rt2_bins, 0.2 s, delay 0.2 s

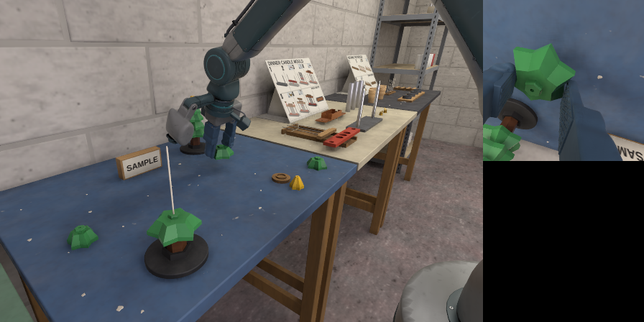R 677 68 861, 39 -4 -92, -15 98 -11, 51. Camera 66 435 1125, 73 -56 -38, -61 -79 1

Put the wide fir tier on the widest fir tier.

0 106 148 149 128 129 142 122
